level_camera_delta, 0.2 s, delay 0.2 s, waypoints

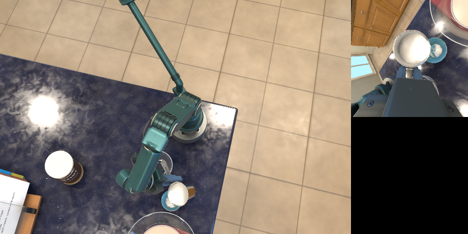R -8 1144 201, 60 79 12, -72 60 -35, 17. Camera 1237, -1 94 35, 100 1 0

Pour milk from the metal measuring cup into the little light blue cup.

R497499499504500493483
